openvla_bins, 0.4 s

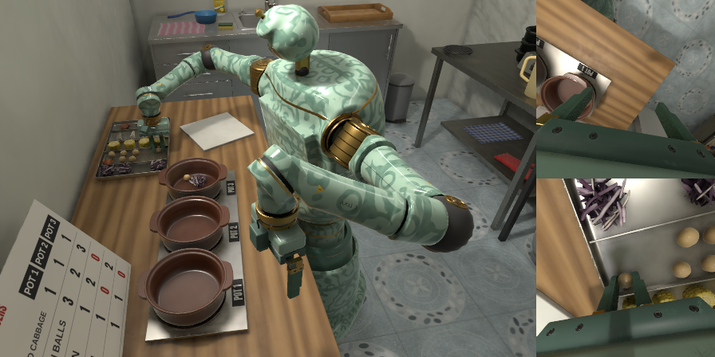R -425 -114 1456, 1 80 60, -98 11 -14, 23. L 16 161 688, 1 80 60, 45 53 -72, 110. Base. Camera 794, -1 -80 -60

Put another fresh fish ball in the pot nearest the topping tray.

127 110 114 128 128 128 49 128 128 128 128 128 128 255 128 128 128
